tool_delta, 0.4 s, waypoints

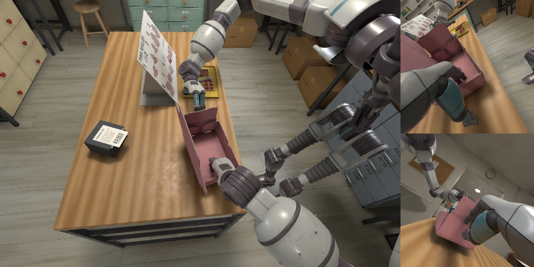R 38 664 545, 11 60 -79, 8 -80 -59, 16, tips 22 45 153, 30 87 159, 6 76 154. L 128 721 269, 3 100 -9, 30 -9 -95, 105, tips 21 -1 153, 30 -130 152, 6 -121 153. Base. Camera 1574, 5 83 56, 100 -6 0

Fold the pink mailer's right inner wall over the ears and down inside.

R499500500500500500501t500500500i500507500m501497499 L499491506492500500495t500500500i500514503m500497501 B500500500
